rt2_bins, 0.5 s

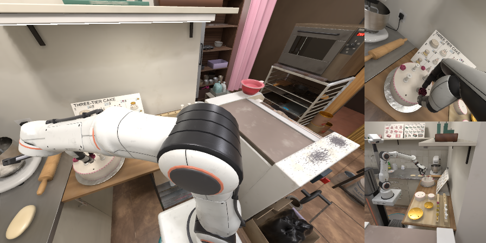R 475 422 1097, 1 -1 -100, 99 10 1, 12, tips 22 42 177, 22 87 178, 9 64 89, -15 61 79, -31 59 72. Base. Camera 19 129 1599, 70 -26 -66, -35 -94 0

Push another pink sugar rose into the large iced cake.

0 123 147 100 128 128 128 255 128 128 128 128 128 128 128 128 128 128 128 128 128 128 128 128 128 128
